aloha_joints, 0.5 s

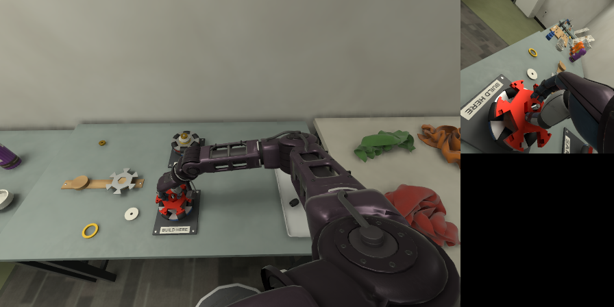R joints 56 37 -82 96 62 -42 -2, 479 -33 99, 1 0 -100, 49 87 0, 24, tips 13 20 104, 20 56 105, 5 56 105, -9 36 47, -18 35 43. Torso joints 752. Base. Head -31 50. Camera 118 -42 689, 55 -33 -77, -51 -86 0
[0.971, 0.654, -1.436, 1.673, 1.087, -0.740, -0.035, 0.29, 0.013, 0.020, 0.104, 0.020, 0.056, 0.105, 0.005, 0.056, 0.105, -0.009, 0.036, 0.047, -0.018, 0.035, 0.043, 0.752, 0.000, 0.000, 0.000, -0.537, 0.874]

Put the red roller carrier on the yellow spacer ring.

[0.943, 0.636, -1.441, 1.599, 1.146, -0.690, -0.105, 0.11, 0.015, 0.049, 0.093, 0.018, 0.041, 0.100, 0.005, 0.042, 0.099, -0.009, 0.036, 0.047, -0.018, 0.035, 0.043, 0.752, 0.000, 0.000, 0.000, -0.536, 0.874]
